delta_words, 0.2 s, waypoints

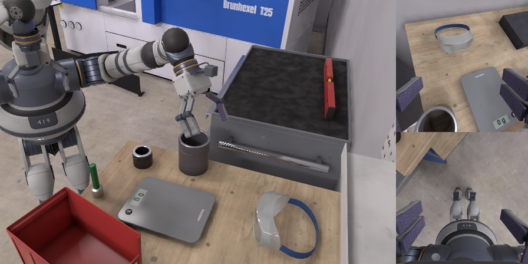R -429 488 854, 0 100 0, -90 0 -43, 120. L 48 489 700, 41 76 -50, -64 -15 -75, 120. Camera 698, 2 58 81, 100 -3 0

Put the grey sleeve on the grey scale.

R right 0 L away 1 tipaway 0
